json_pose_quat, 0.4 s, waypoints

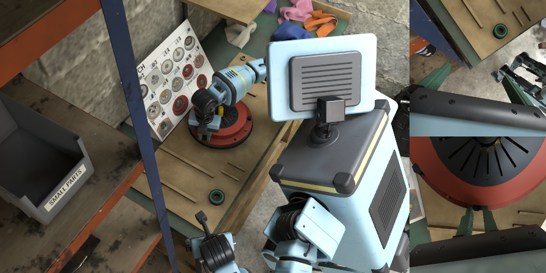R 531 47 72, 0 0 -100, -94 -35 0, 21. L 289 398 154, 33 -35 -88, -72 -70 0, 110. Base. Camera 89 724 1237, 31 -48 -82, -84 -55 0
{"right": {"position": [0.531, 0.047, 0.072], "rotation": [0.001, -0.821, 0.571, 0.000], "gripper": 0.021}, "left": {"position": [0.289, 0.398, 0.154], "rotation": [0.098, 0.892, -0.378, 0.227], "gripper": 0.110}, "base": [0.000, 0.000, 0.000]}

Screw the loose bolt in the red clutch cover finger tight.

{"right": {"position": [0.530, 0.047, 0.071], "rotation": [0.001, -0.869, 0.496, 0.000]}}
